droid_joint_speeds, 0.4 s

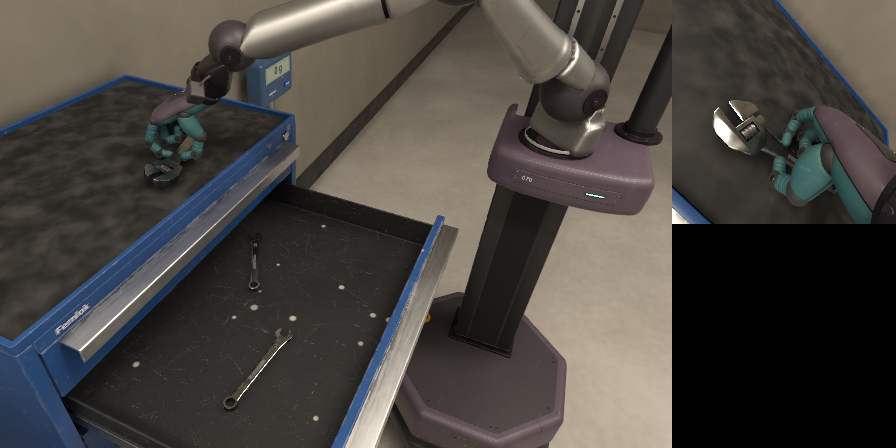R joints 47 54 -23 60 13 32 11, 418 -620 205, 0 0 -100, 26 -97 0, 5, tips 21 32 107, 22 61 107, 6 45 63, -10 43 56, -22 42 51. Torso joints 680. Camera 1016 -75 659, -74 -29 -61, -40 92 5

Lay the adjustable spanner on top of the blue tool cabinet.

[0.00, 0.01, 0.00, -0.01, 0.00, 0.00, 0.00, 1.00, 0.000, 0.000, 0.000, 0.000, 0.000, 0.000, 0.000, 0.000, 0.000, 0.000, 0.000, 0.000, 0.000, 0.000, 0.000, -0.001]
